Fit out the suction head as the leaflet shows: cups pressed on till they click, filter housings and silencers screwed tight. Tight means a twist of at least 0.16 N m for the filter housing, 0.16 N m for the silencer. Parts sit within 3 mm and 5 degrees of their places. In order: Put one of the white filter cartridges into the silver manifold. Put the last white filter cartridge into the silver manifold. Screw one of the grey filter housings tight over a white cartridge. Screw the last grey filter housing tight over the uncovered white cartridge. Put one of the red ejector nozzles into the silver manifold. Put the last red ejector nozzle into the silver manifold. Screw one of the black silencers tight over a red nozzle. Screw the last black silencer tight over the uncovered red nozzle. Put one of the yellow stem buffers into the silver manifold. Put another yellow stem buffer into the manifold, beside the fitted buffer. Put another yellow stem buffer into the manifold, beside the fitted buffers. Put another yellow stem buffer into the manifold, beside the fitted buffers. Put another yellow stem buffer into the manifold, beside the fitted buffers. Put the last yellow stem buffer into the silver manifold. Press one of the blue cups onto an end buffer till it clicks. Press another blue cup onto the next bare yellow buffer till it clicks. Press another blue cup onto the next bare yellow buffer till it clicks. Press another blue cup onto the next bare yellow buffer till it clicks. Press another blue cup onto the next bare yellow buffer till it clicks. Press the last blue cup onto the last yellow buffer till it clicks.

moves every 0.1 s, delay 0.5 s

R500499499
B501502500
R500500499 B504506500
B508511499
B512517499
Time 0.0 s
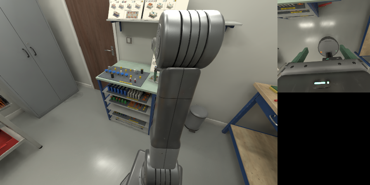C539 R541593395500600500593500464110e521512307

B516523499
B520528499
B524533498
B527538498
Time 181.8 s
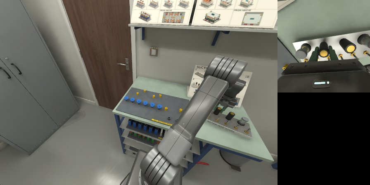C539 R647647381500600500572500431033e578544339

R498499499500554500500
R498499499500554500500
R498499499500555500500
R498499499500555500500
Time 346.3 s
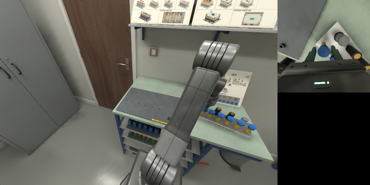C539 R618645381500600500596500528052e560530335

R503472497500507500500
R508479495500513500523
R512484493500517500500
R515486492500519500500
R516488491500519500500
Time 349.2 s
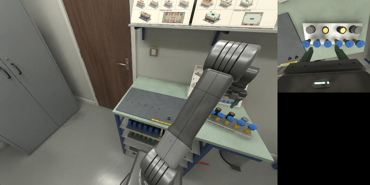C539 R639621371500600500588500453075e565528326

done
